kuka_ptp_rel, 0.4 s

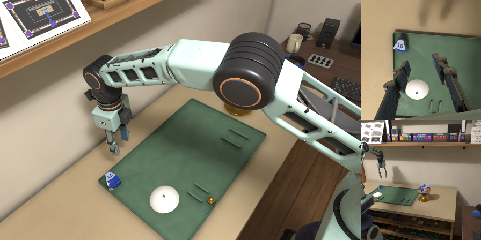R joints -22 55 -15 60 12 62 -12, 679 163 173, 9 -1 -100, 34 -94 3, 50. Torso joints 429. Base. Camera 198 425 791, 45 -53 -72, -78 -63 -3

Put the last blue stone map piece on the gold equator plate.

PTP_REL {A1 -1.30, A2 16.85, A3 0.59, A4 -23.95, A5 1.46, A6 10.32, A7 12.53}
